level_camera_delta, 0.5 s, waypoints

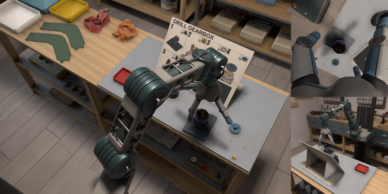R 186 895 612, -1 100 0, 71 1 71, 150, tips 0 -84 158, 123 0 139, 0 85 158, -124 0 138. Camera 1063, -5 80 60, 100 6 0

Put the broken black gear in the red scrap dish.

R492524506500474499461t500521500i500500500m500480500r500500499
